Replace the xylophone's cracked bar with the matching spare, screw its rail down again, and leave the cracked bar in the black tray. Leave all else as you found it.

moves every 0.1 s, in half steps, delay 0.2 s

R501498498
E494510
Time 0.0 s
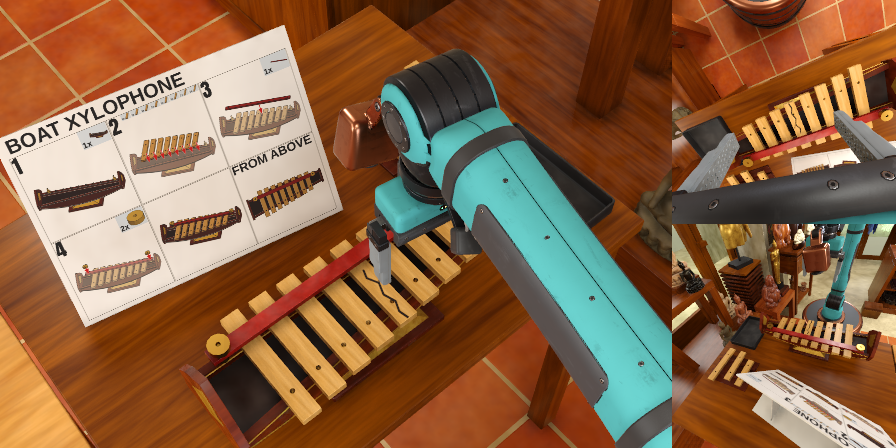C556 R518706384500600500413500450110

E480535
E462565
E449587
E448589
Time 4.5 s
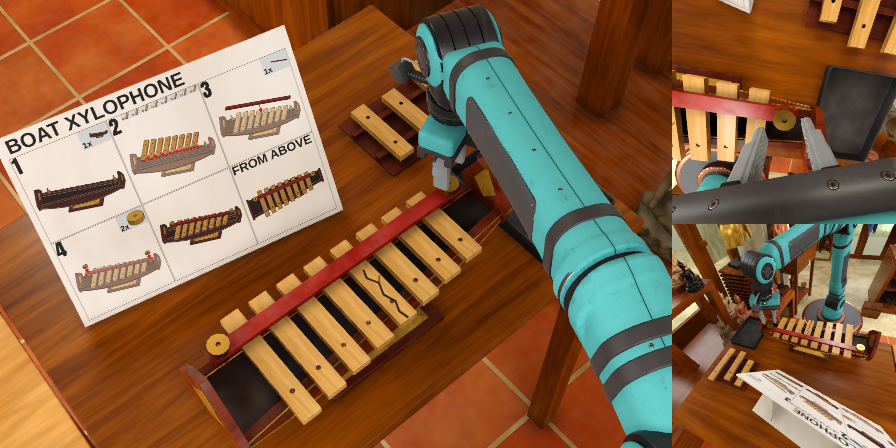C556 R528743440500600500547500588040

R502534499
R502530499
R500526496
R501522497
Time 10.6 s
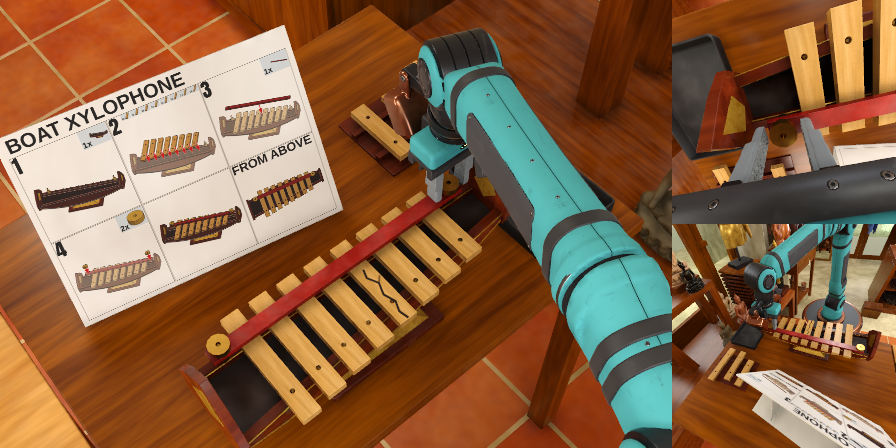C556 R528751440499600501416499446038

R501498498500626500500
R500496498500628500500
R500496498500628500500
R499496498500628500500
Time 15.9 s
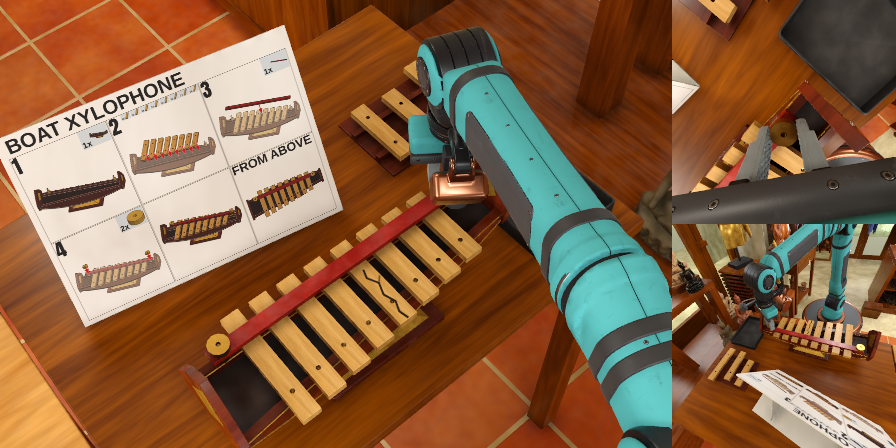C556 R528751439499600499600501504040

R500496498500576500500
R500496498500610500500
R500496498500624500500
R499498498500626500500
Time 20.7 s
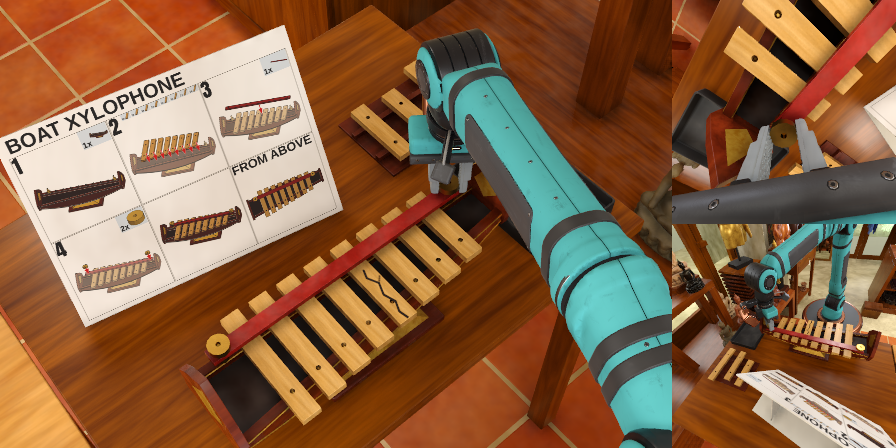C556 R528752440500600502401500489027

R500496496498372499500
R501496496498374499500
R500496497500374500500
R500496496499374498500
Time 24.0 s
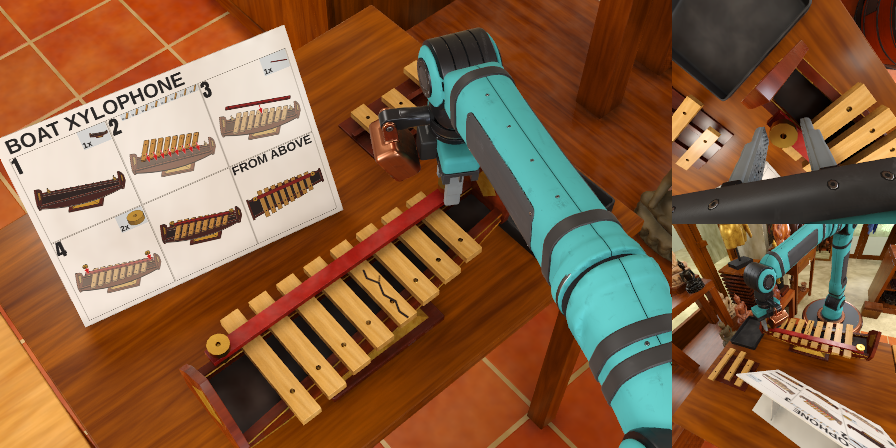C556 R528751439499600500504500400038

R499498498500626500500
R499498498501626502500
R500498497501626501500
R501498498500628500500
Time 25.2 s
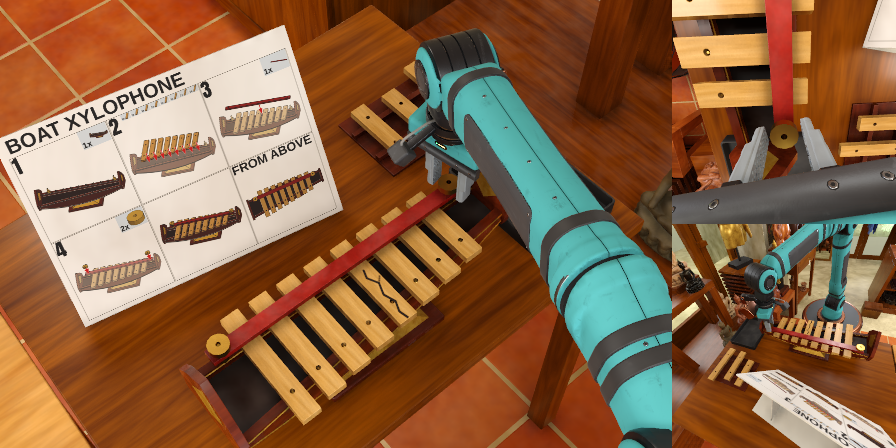C556 R528752440501600501431500572038

R499498497500628500500
R500496498500628500500
R500496498500628502500
R501496498500610502500
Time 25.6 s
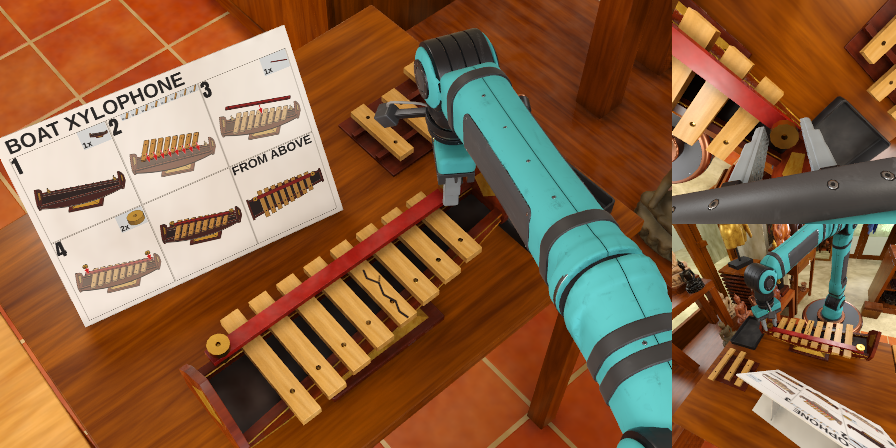C556 R528752440501600500504500600038

R501498497500568500500
R500498497500528500485
hold
hold
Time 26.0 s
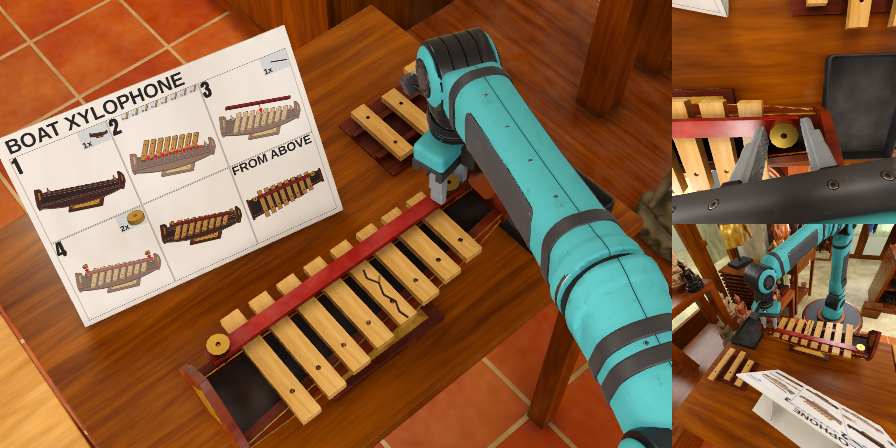C556 R529752440500600500566500575038

hold
R500496497500482500500
R500496497500442500495
R500496497500402500500
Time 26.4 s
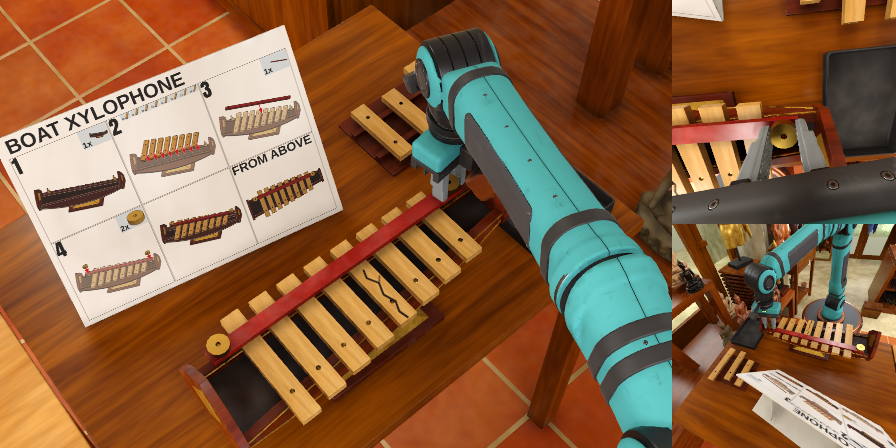C556 R529752440500600500568500573027

R500496497500380500500
R499496498499374498500
R500496498501374498500
R500496498502374498500
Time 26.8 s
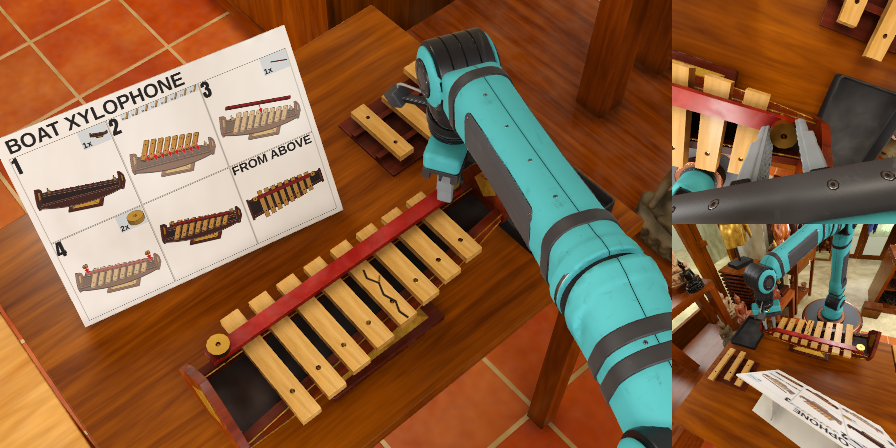C556 R528752440500600500524500597027

R500496498500374500500
R499496497500372500500
R499496497501372498500
R500496497501372499500
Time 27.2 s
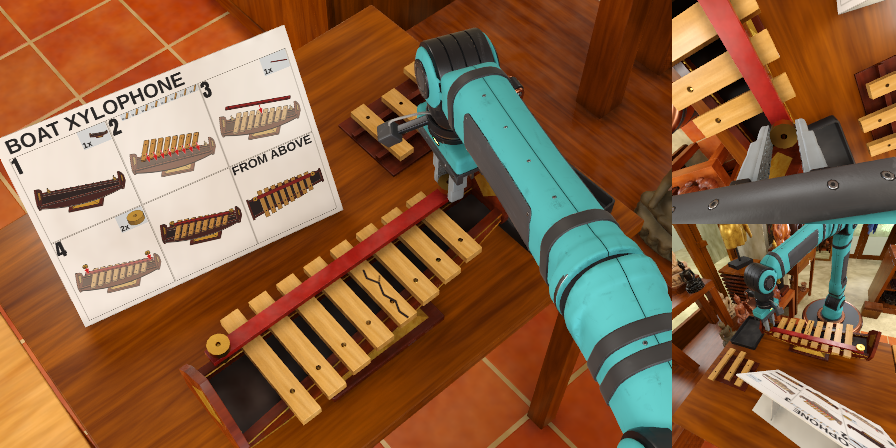C556 R528752440501600501448500585027

R499496496502374499500
R498496496500374500500
R499496496500374500500
R500496496500372500500
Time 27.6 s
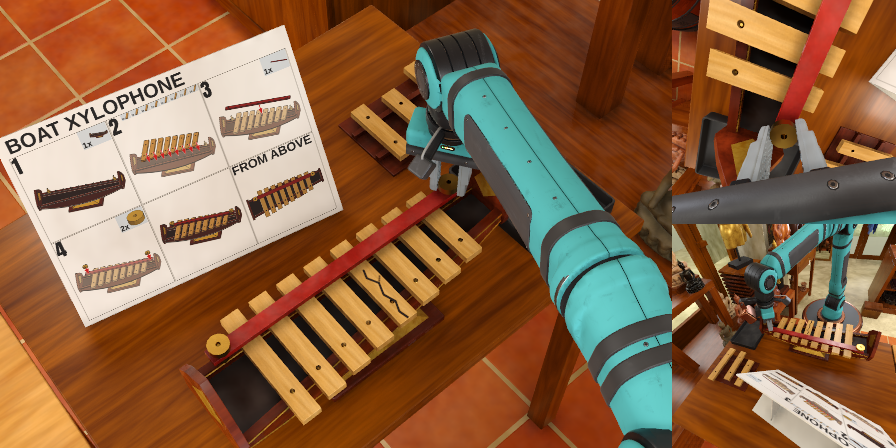C556 R528752440501600502402500521027

R499496496500372500500
R500496496501372498500
R501496496501374498500
R499496496501374499500
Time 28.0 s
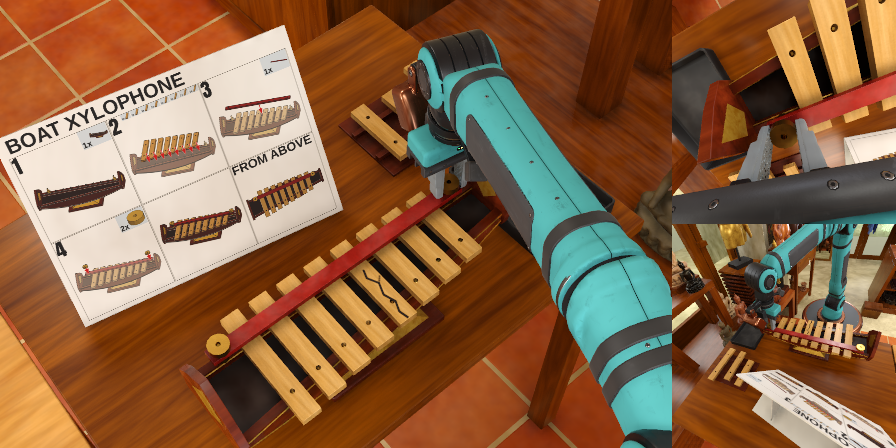C556 R528752440499600502417500444027

R500496496499374498500
R500496496499372498500
R499496496500372498500
R500496496500374498500
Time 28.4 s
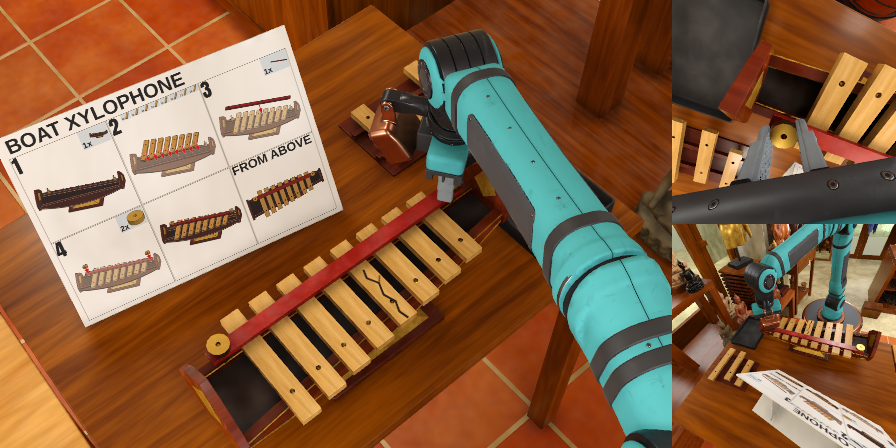C556 R528752440499600501483501401027

R501496496500374498500
R502496496501374498500
R500496497501372498500
R500496497500372497500
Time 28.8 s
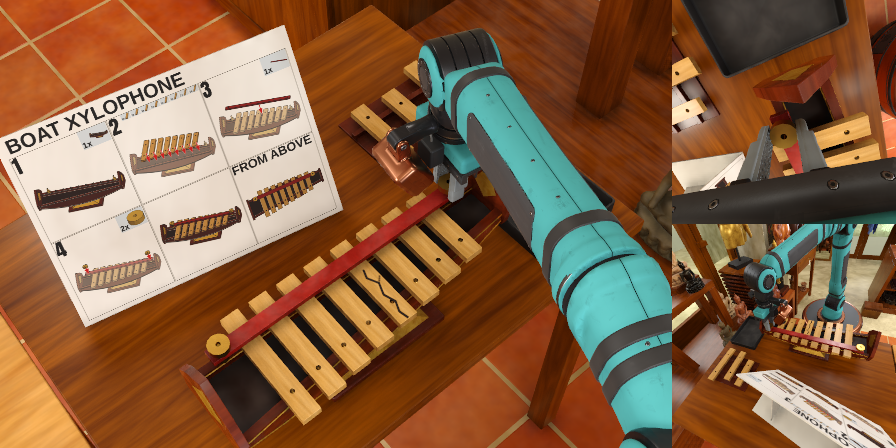C556 R528752439499600500559501419027

R500496496499380498500
R499496496499418498500
R499496496
R500496496500490500500
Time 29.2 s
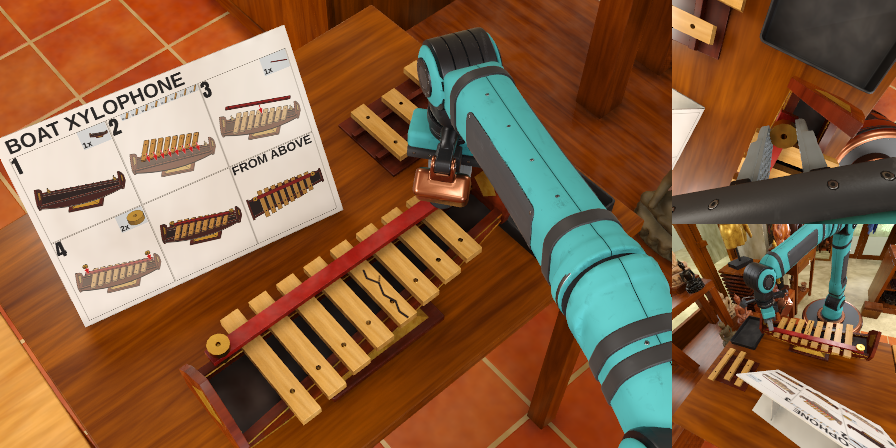C556 R528751440499600500599501486027

hold
hold
R500498498
hold
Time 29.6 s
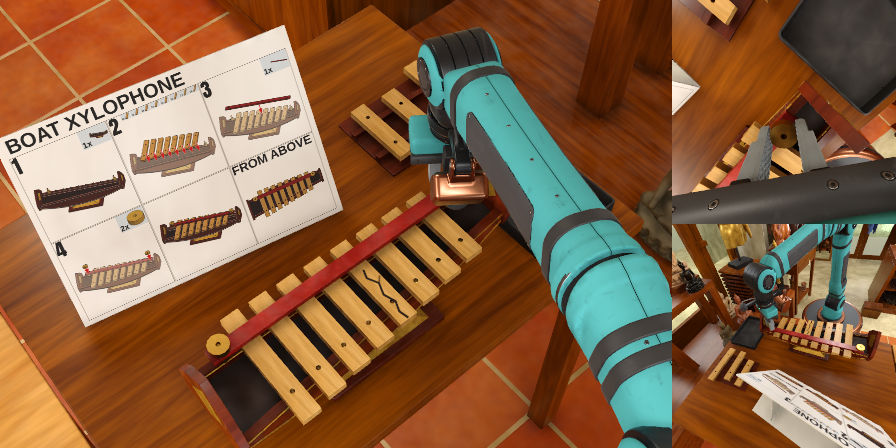C556 R528751440499600500600501504027

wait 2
R500498498500500500515
R500498498500500500511
R500496498500502500500
R500496498500536500500
R500496498500576500500
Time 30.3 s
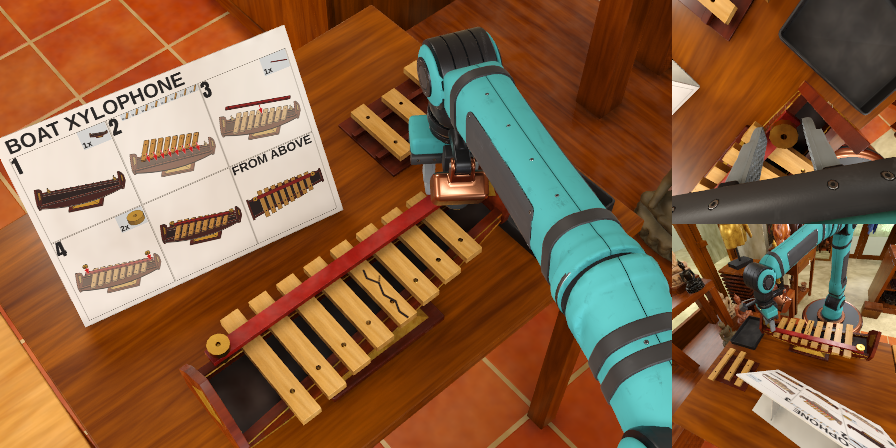C556 R529752440499600499600501504041

R500496498500610500500
R499496496500624500500
R499496496500628500500
R498498497500630500500
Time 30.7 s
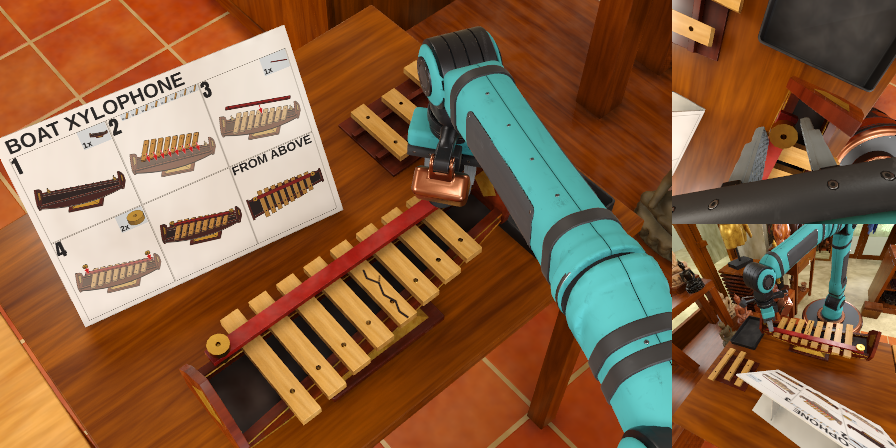C556 R529751440499600500594501466038

R499498499500630500500
R498498499500632500500
R499496497502632501500
R500496498502632500500
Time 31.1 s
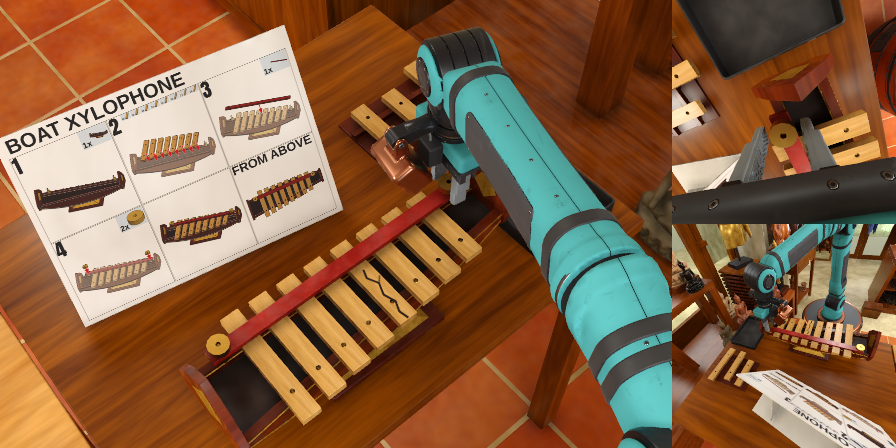C556 R528751439499600500539500408038

R500496498502630500500
R501498498500630500500
R501498497500630500500
R500498497500632500500
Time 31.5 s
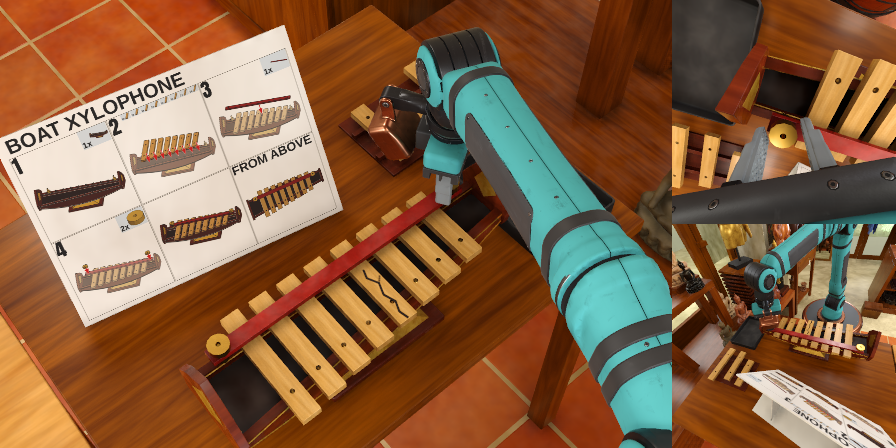C556 R528751439500600501458501409038

R499496499501632499500
R499498497501630498500
R501498498500630500500
R502498498500630500500
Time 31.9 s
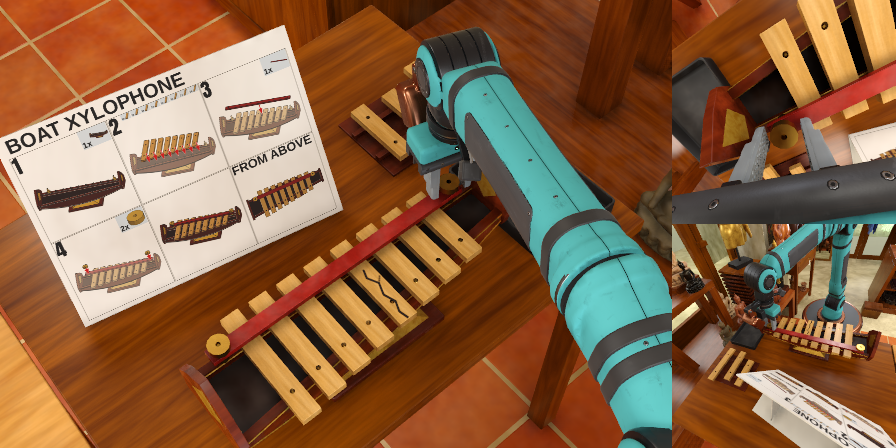C556 R528751440500600500405501470038

R500496498500630500500
R499498498502598499500
R498498497502554499483
hold
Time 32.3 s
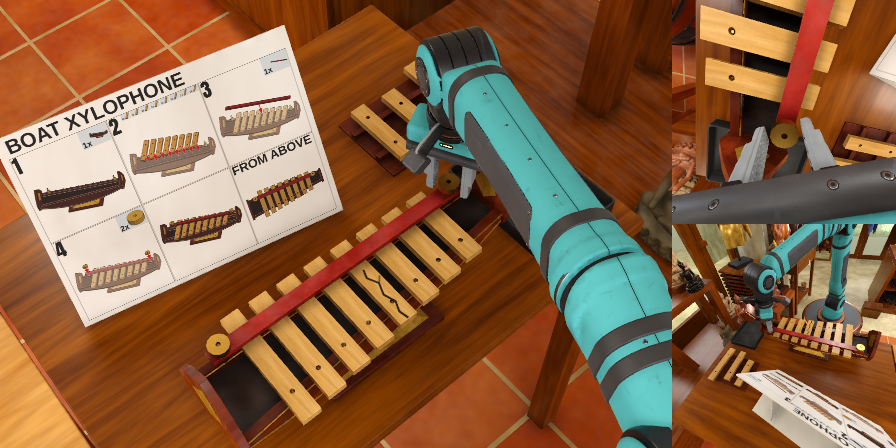C556 R528751440501600500413501550038

hold
hold
R500496497500498500492
R500496497500466500500
R500496497500422500500
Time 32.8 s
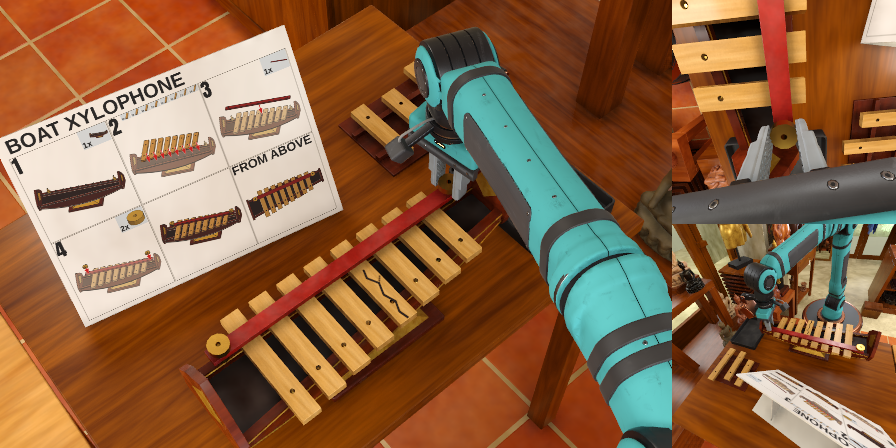C556 R528751440501600500427500569027

R500496497500388500500
R499496498500374500500
R499496498500372500500
R500496498500372500500
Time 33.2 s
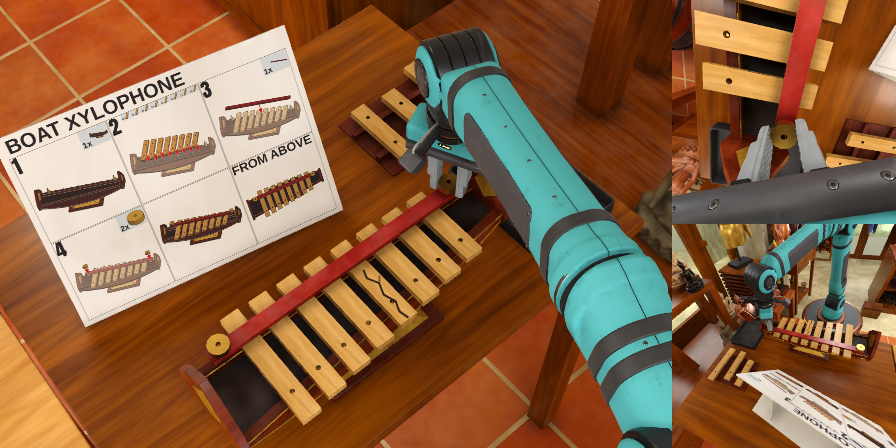C556 R528751440501600501407500536027

R500496498500372500500
R499496498500372500500
R499496497500370500500
R500496497500370500500
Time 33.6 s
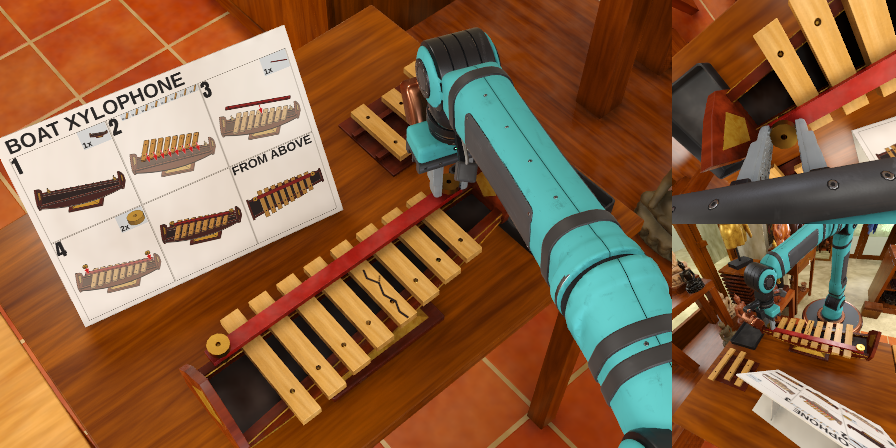C556 R528751440500600501410501457027

R497496497500372500500
R498496497500372500500
R499496496500372500500
R498496496500370500500
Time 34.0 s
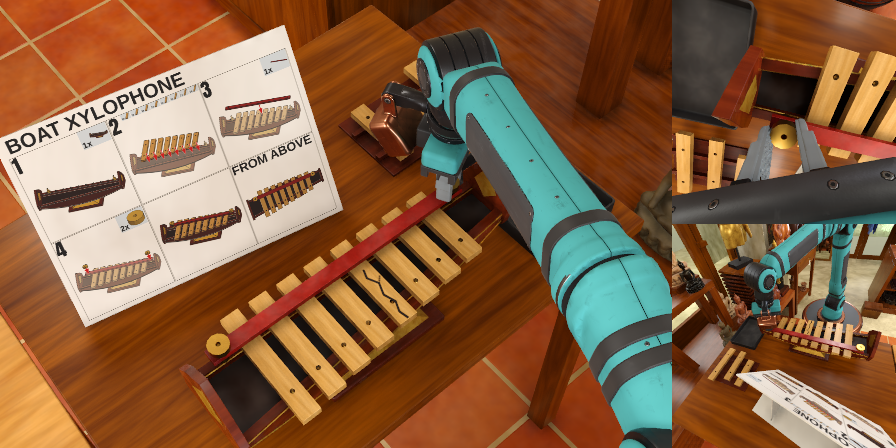C556 R528751439500600501470501405027

R498496496500372500500
R499494497500372500500
R499492497500372500500
R500490497500372500500
